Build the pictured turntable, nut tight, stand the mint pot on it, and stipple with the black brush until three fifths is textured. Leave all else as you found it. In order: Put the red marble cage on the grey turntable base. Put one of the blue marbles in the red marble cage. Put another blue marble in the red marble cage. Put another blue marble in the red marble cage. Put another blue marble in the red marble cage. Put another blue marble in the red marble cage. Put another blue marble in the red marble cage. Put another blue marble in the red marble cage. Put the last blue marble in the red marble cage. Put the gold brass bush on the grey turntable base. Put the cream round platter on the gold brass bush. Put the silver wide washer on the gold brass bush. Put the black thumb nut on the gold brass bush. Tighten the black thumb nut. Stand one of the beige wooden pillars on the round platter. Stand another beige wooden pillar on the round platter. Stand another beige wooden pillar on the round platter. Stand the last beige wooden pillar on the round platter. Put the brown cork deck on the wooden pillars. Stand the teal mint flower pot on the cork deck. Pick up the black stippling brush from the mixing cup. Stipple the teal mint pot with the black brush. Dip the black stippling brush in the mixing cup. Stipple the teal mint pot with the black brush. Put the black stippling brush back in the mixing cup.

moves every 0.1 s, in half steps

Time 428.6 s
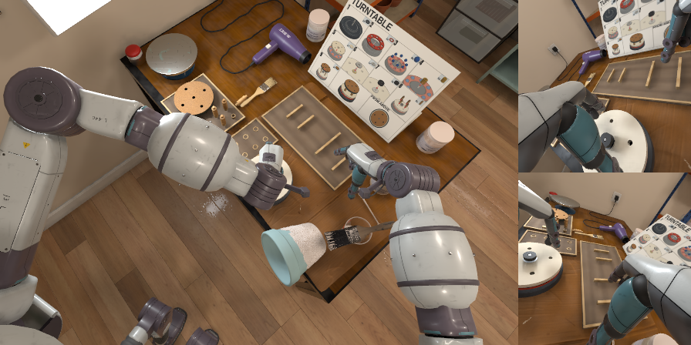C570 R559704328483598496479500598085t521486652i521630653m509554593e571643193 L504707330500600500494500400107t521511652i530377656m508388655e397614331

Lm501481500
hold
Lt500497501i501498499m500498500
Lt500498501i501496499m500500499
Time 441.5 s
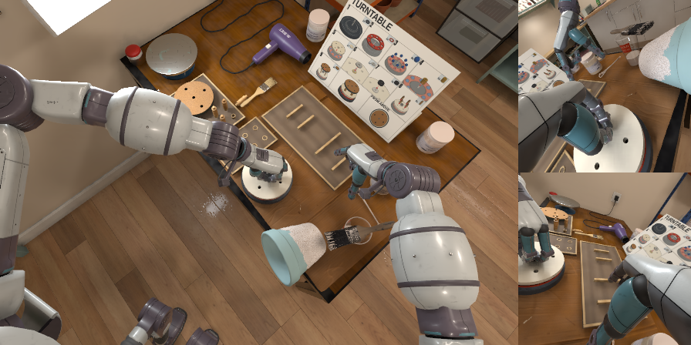C570 R560704327483599496479500598085t521486652i521630653m509554593e571643192 L501714329501600500400501496000t528444648i533432653m509424654e367620338

Lt497483493m500516493
L496506506t498488495i497511496m499512495
hold
Lt501492497i498512496
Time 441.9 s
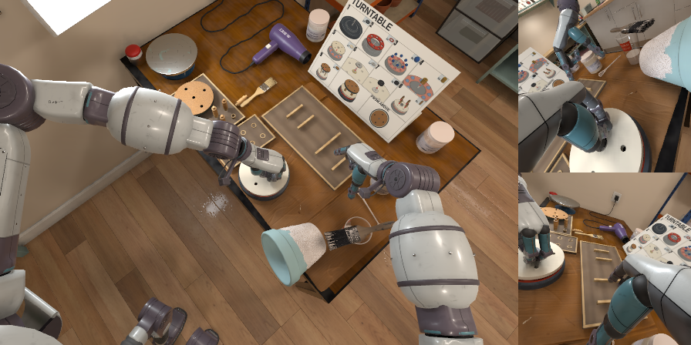C570 R560704328483598496479500598085t521486652i521630653m509554593e571643193 L500715330500600500400500496000t523436645i532433653m508433650e368620338

Lt501494498i499510496m500505498
L496498502t500506503i500502499m500500501
L496492502t499519507i500493501m501493503
L496484502t499527508i501487502m501488504
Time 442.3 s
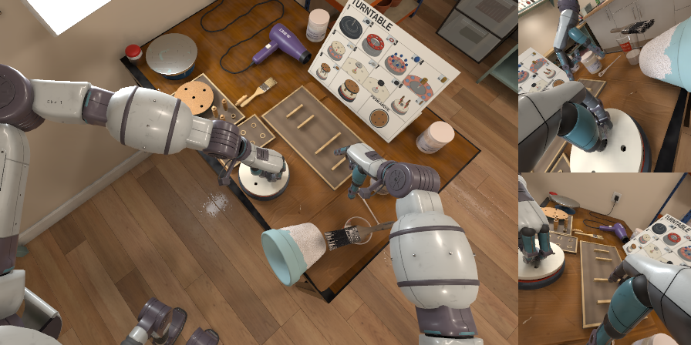C570 R560704328483598496479500598085t521486652i521630653m509554593e571643193 L500714330500600500400500496000t524441647i533430654m509429652e367620338

L498474502t498522507i500493501m501492503
L498464504t497522505i500494501m500494502e494478494
L500456502t497510501i500499500m500499500
L500450500t499506500i500495500m500496500
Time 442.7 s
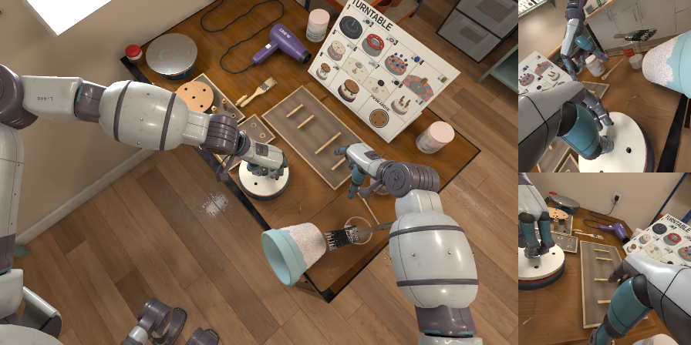C570 R559704328483598496479500598085t521486652i521630653m509554593e571643193 L500706330500600500400500495022t521465654i534422655m509422655e366616337

L500454500t500505500i500493500m500494500
L500464500t500507500i500490500m500490500
L500478500t500508500i500490500m500490500
L500488500
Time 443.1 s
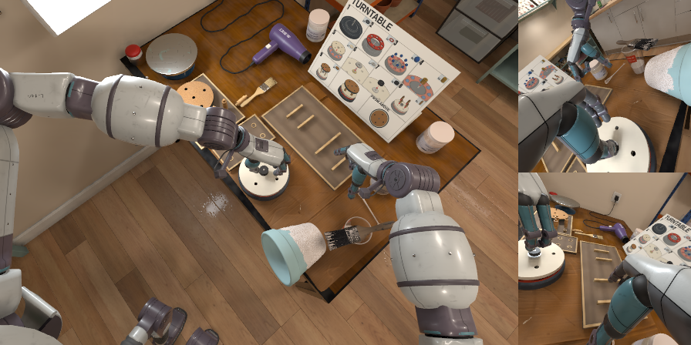C570 R559704328483599496479500598085t521486652i521630653m509554593e571643193 L500700330500600500400500495041t521472654i534411655m509411655e364614337

Lm500497500
hold
hold
L498500506500496500500
L494500514500492500500i500501500e498488496
